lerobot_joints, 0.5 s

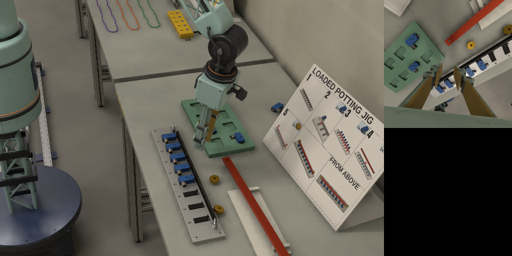R joints 45 54 87 -1 49 0, 605 -590 935, -13 11 -99, -70 -72 2, 39. Torso joints 227. Base. Camera 179 -1823 1957, 24 76 -60, 96 -29 2
{"j1.pos": 45.3, "j2.pos": 53.6, "j3.pos": 87.2, "j4.pos": -1.5, "j5.pos": 49.1, "j6.pos": 0.0, "grip.pos": 22, "t1.pos": 226.7, "forward.pos": 0.0, "left.pos": 0.0, "turn_left.pos": 0.0}

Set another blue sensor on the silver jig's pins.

{"j1.pos": 42.4, "j2.pos": 52.7, "j3.pos": 90.2, "j4.pos": 11.5, "j5.pos": 47.4, "j6.pos": 28.5, "grip.pos": 22, "t1.pos": 226.7, "forward.pos": 0.0, "left.pos": 0.1, "turn_left.pos": 0.0}
